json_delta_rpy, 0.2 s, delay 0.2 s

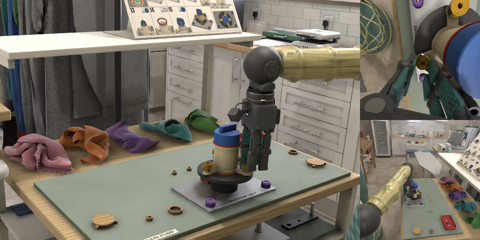R 544 -253 105, 0 0 -100, 86 -52 0, 23. Camera -42 660 533, 64 -71 -30, -73 -68 3

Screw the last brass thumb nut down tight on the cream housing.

{"arm": {"position": {"x": -1.9, "y": 2.8, "z": 0.5}, "rotation": {"roll": 0.0, "pitch": 0.0, "yaw": -11.4}, "grip": 0.13}}
